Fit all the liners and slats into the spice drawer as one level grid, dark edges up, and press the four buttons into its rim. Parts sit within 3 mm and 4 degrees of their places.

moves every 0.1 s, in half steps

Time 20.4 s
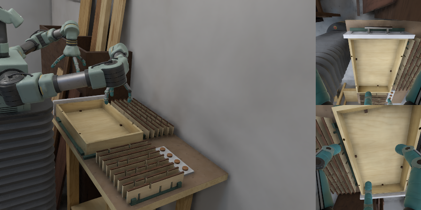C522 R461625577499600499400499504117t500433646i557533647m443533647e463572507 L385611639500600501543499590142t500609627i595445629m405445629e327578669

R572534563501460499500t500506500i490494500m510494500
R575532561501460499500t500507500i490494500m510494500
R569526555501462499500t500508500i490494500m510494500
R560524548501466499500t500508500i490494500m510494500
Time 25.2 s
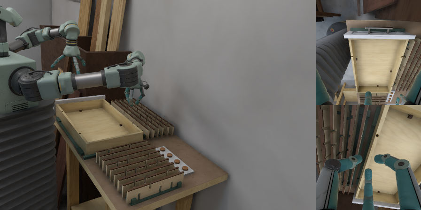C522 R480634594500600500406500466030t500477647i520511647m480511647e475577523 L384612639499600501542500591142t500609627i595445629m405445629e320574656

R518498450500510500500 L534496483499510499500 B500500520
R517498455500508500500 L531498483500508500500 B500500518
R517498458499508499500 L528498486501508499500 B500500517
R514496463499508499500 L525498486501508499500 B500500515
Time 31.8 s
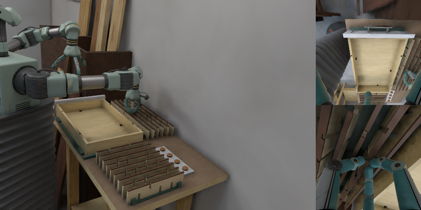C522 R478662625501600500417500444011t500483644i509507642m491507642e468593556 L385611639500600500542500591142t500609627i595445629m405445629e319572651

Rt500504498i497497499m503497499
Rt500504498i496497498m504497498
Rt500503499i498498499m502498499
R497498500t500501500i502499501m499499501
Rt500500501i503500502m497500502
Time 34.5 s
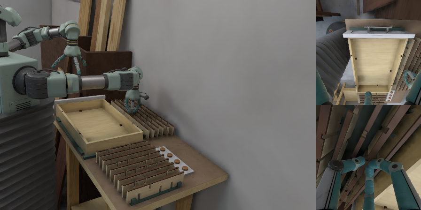C522 R478662626501600500417500444006t500484645i505506642m495506642e468593556 L386611639500600500542500591142t500609627i595445629m405445629e319572651

R496486499
R496484499
R496482499
R496478499
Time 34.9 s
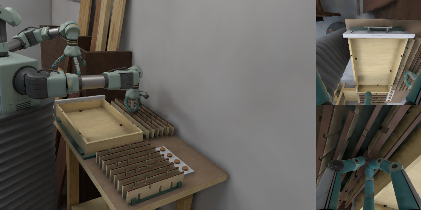C522 R478661626501600500417500444006t500484645i505506642m495506642e468592556 L386611639500600500542500591142t500609627i595445629m405445629e319572651

R496478499
R497476497
R497478497
R497480497
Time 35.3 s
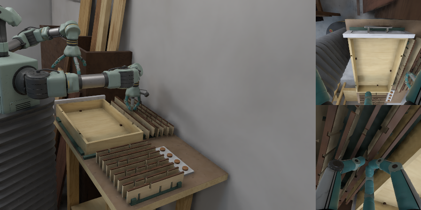C522 R478658626501600500417500444006t500484645i505506642m495506642e468590556 L386611639500600500542500591142t500609627i595445629m405445629e319572651

R497484497
R497486497
hold
hold
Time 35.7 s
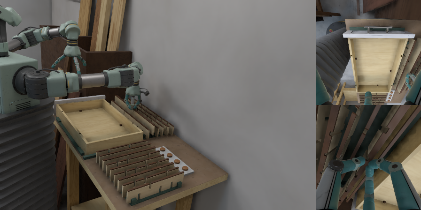C522 R478656626501600500417500444006t500484645i505506642m495506642e468589555 L386611639500600500542500591142t500609627i595445629m405445629e319572651

hold
R499488499
R497476497
R496458499
R494444500500498497500
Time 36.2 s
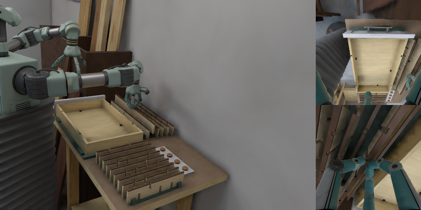C522 R478653625501600500417500444006t500484645i505506642m495506642e469587555 L386611639500600500542500591142t500609627i595445629m405445629e319572651

R493430499
R487424496
R470432482
R452446469
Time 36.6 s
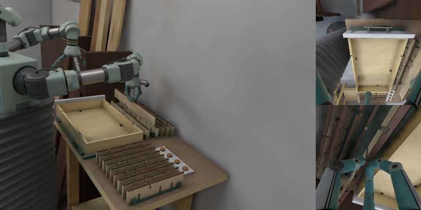C522 R477643625502600500418501443006t500484645i505506642m495506642e468580554 L386611639500600500542500591142t500609627i595445629m405445629e319572651

R438468455499500499500
R431482451
R431492448
R429494449500500500500
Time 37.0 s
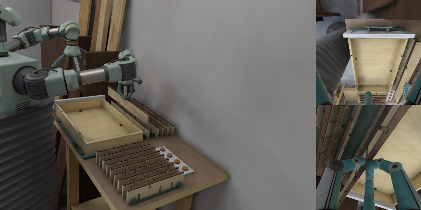C522 R466638617503600500418502443006t500484645i505506642m495506642e471578547 L385611639500600500542500591142t500609627i595445629m405445629e319572651

R431494451
R431494451
R428494451
R428496451
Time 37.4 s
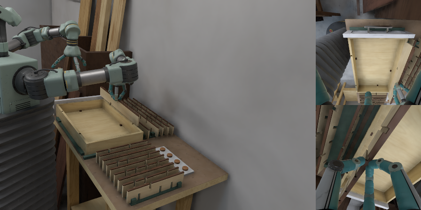C522 R456638610503600500418502443005t500484645i505506642m495506642e473578542 L386611639500600500542500591142t500609627i595445629m405445629e319572651

R428494451
R432494452
R432494452
R433498453i480485482
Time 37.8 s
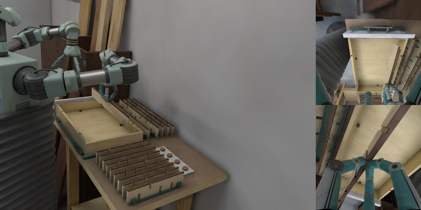C522 R443638601503600500418502443005t500484645i505506642m495506642e474578539 L385611639500600500542500591142t500609627i595445629m405445629e319572651

R432498452
R431498453
R429498452
R426500452
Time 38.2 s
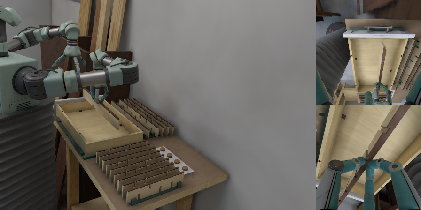C522 R433638595503600500418502443005t500484645i505506642m495506642e474579539 L385611639500600500542500591142t500609627i595445629m405445629e319572651

R428500451
R428500451
R431500451
R432502452
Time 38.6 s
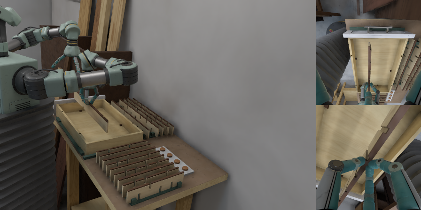C522 R420639586503600500418502443005t500484645i505506642m495506642e473580543 L385611639500600500542500591142t500609627i595445629m405445629e319572651

R438506455
R445510459
R456512468
R466512475
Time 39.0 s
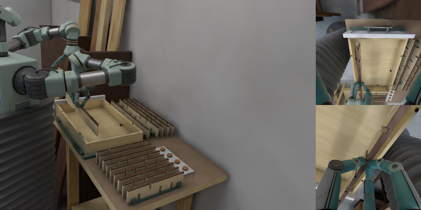C522 R411641579503600500418502443005t500484645i505506642m495506642e471582548 L385611639500600500542500591142t500609627i595445629m405445629e319572651

hold
hold
hold
R496496499
hold
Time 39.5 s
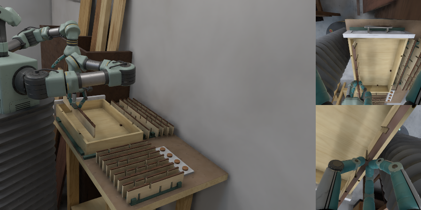C522 R408642577502600500418502443005t500484645i505506642m495506642e471583550 L385611639500600500542500591142t500609627i595445629m405445629e319572651

hold
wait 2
R499498499
R499500499
hold
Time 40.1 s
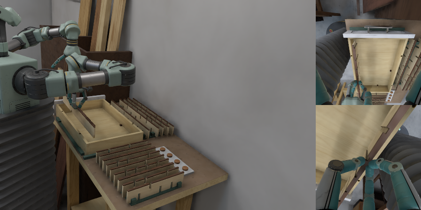C522 R408642577502600499418502443005t500484645i505506642m495506642e471584550 L385611639500600500542500591142t500609627i595445629m405445629e319572651

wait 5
R497498500
R497500500
R496504501
R497504500
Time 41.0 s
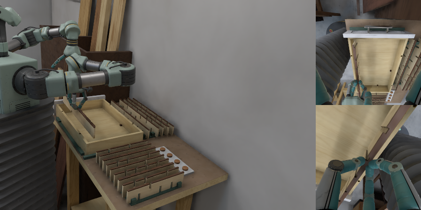C522 R408643577502600499418502443005t500484645i505506642m495506642e471584551 L385611639500600500542500591142t500609627i595445629m405445629e319572651

R497506500
R497506500
R497506500
R497504500
